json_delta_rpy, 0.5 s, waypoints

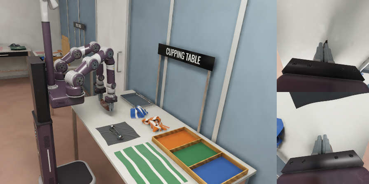R 385 -86 85, 0 0 -100, -100 3 0, 6. L 387 148 84, 0 0 -100, 100 1 0, 6. Base. Camera -324 -1560 885, 52 78 -36, 84 -53 6

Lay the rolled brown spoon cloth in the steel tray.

{"right": {"position": {"x": 0.0, "y": 0.0, "z": -0.6}, "rotation": {"roll": 0.0, "pitch": 0.2, "yaw": -0.3}, "grip": 0.04}, "left": {"position": {"x": 0.0, "y": 0.0, "z": 0.2}, "grip": 0.03}, "base": {"forward": 3.7, "left": 3.0, "turn_left": 0.0}}
